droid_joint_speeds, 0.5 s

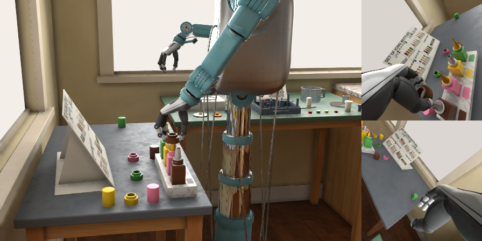R joints -37 52 35 114 80 -63 -34, 299 -449 278, 0 0 -100, 87 50 0, 35, tips 16 22 124, 21 72 126, 4 72 125. L joints 5 94 -64 119 -19 -15 93, 261 399 188, 0 1 -100, -94 35 0, 33, tips 16 -21 124, 22 -68 125, 4 -71 125. Torso joints 575. Base. Camera 233 1664 588, 0 -96 -26, -100 -1 1

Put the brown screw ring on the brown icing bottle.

[0.00, 0.00, 0.00, 0.00, 0.00, 0.00, 0.00, 0.63, 0.000, 0.000, 0.000, 0.000, 0.000, 0.000, 0.000, 0.000, 0.000, 0.03, -0.16, -0.16, -0.20, -0.54, 0.01, 0.46, 0.81, 0.000, 0.000, 0.000, 0.000, 0.000, 0.000, 0.000, 0.000, 0.000, 0.000, 0.000, 0.000, 0.000]
